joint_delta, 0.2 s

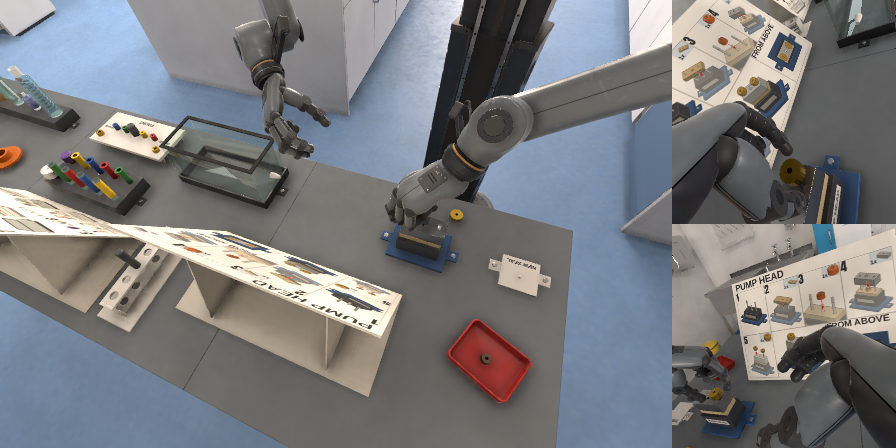R joints 34 67 -94 97 50 26 69, 435 -155 971, -17 82 -55, 98 19 -1, 62, tips 17 7 124, 27 86 124, 6 86 124, -13 40 66. L joints 29 45 -84 94 -1 -31 65, 448 76 891, -1 1 -100, -82 57 2, 25, tips 16 -19 123, 26 -75 125, 6 -44 73, -13 -40 65. Torso joints 911. Base. Camera 783 195 1420, -39 -37 -85, -58 81 -8

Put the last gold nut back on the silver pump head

R499501501502500500499501t500500500i500500500m500500500r500500500 L476488519505467451556501t501501500i500499500m500500501r500500500 B500500500
